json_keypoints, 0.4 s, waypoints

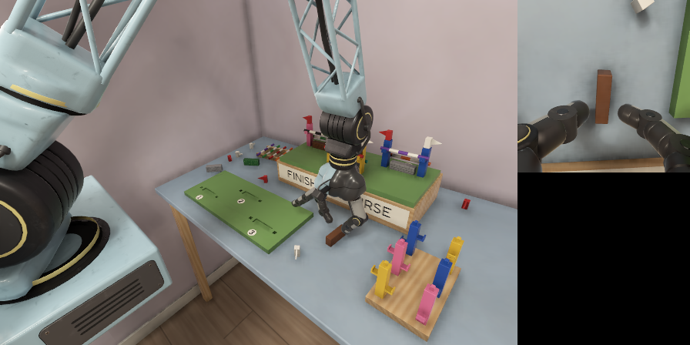R 595 -152 65, 0 4 -100, 8 100 4, 31, tips 0 -28 176, 30 122 159, 0 26 178, -30 122 159. Base. Camera 114 -432 544, 56 66 -50, 72 -69 -12
{"arm": {"points": [594.7, -157.2, 185.3, 593.1, -177.3, 64.4, 597.3, -127.1, 66.5], "thumb": [0.0, -28.0, 175.9], "index": [30.3, 122.4, 159.1], "middle": [0.0, 25.8, 177.9], "ring": [-30.3, 122.4, 159.1]}, "base": [0.0, 0.0, 0.000]}

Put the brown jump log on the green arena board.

{"arm": {"points": [592.8, -156.6, 156.5, 591.0, -175.9, 35.6, 595.8, -127.3, 37.7], "thumb": [0.0, -26.0, 175.9], "index": [30.3, 124.4, 157.1], "middle": [0.0, 24.8, 177.9], "ring": [-30.3, 124.4, 157.1]}, "base": [0.0, 0.0, 0.001]}
